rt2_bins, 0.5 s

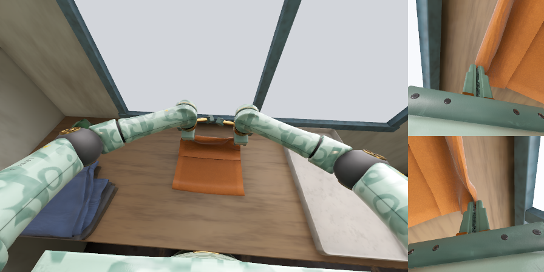R 572 -119 875, 38 -1 -92, 92 -1 38, 3. L 583 84 876, 39 0 -92, -92 1 -39, 3. Base. Head 3 50. Camera 132 4 1402, 64 3 -77, 5 -100 0

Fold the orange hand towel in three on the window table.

0 152 129 94 129 139 128 254 154 129 92 127 138 128 255 128 128 128 128 128
